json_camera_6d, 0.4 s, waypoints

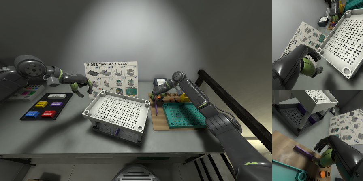R 151 73 663, 0 73 68, -100 -3 3, 23, tips 15 28 124, 23 66 126, 6 66 125, -10 41 66, -22 39 59. L -271 15 488, 0 73 68, -64 52 -56, 23, tips 15 -28 125, 24 -66 126, 6 -66 125, -10 -40 66, -21 -39 60. Base. Head 0 43. Camera 593, 0 -73 -68
{"right": {"position": [0.151, 0.073, 0.663], "rotation": [-0.042, 0.679, -0.733, -0.999, -0.028, 0.032], "gripper": 0.023, "thumb": [0.015, 0.028, 0.124], "index": [0.023, 0.066, 0.126], "middle": [0.006, 0.066, 0.125], "ring": [-0.010, 0.041, 0.066], "little": [-0.022, 0.039, 0.059]}, "left": {"position": [-0.271, 0.015, 0.488], "rotation": [0.765, 0.438, -0.472, -0.644, 0.522, -0.559], "gripper": 0.023, "thumb": [0.015, -0.028, 0.125], "index": [0.024, -0.066, 0.126], "middle": [0.006, -0.066, 0.125], "ring": [-0.010, -0.040, 0.066], "little": [-0.021, -0.039, 0.060]}, "base": [0.000, 0.000, 0.000], "head": [0.000, 0.749]}

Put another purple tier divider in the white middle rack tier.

{"right": {"position": [0.150, 0.103, 0.694], "rotation": [-0.043, 0.680, -0.732, -0.999, -0.028, 0.032], "gripper": 0.023, "thumb": [0.015, 0.028, 0.124], "index": [0.023, 0.066, 0.126], "middle": [0.006, 0.066, 0.125], "ring": [-0.010, 0.041, 0.065], "little": [-0.021, 0.039, 0.059]}, "left": {"position": [-0.271, 0.015, 0.488], "rotation": [0.765, 0.439, -0.472, -0.644, 0.522, -0.559], "gripper": 0.023, "thumb": [0.015, -0.027, 0.124], "index": [0.024, -0.066, 0.126], "middle": [0.006, -0.066, 0.125], "ring": [-0.010, -0.040, 0.066], "little": [-0.021, -0.039, 0.060]}, "base": [0.000, 0.000, 0.000], "head": [0.002, 0.749]}
